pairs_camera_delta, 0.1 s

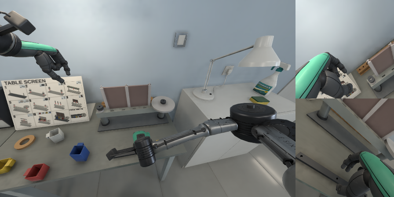R -46 243 489, -2 78 62, -19 -61 77, 40, tips 15 19 124, 24 75 126, 6 74 125, -10 40 66, -21 39 60. L -312 -85 366, 6 66 75, 4 75 -67, 17, tips 15 -24 125, 15 -69 126, 6 -44 75, -10 -40 66, -21 -39 60. Base. Head -8 30. Camera 549, 2 -78 -62

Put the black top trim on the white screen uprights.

R: position x=+0 y=+6 z=+4 rotation rx=+0.1 ry=-0.1 rz=+0.1 grip=-1 thumb thumb_x=+0 thumb_y=-1 thumb_z=+0 index index_x=+0 index_y=+0 index_z=+0 middle middle_x=+0 middle_y=+0 middle_z=+0 ring ring_x=+0 ring_y=+0 ring_z=+0 little little_x=+0 little_y=+0 little_z=+0 | L: position x=+0 y=+0 z=+0 grip=-1 thumb thumb_x=+0 thumb_y=+0 thumb_z=+0 index index_x=+0 index_y=+1 index_z=+0 middle middle_x=+0 middle_y=+0 middle_z=+0 ring ring_x=+0 ring_y=+0 ring_z=+0 little little_x=+0 little_y=+0 little_z=+0
